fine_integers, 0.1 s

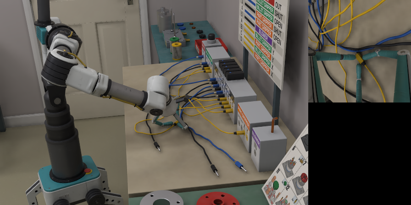R 407 -500 -12, 42 36 -83, -63 -55 -55, 23, tips 0 -19 168, 15 7 166, -16 7 166. Base. Camera -252 -1905 877, 33 83 -45, 91 -40 -6
40651,-49988,-1172,-23614,10666,-3249,2280,0,-1887,16770,1547,712,16587,-1618,665,16604,0,0,0

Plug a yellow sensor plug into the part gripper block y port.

40698,-49870,-1682,-23453,10740,-3285,2726,0,-1884,16776,1748,1212,16887,-1618,1265,16904,16,5,2
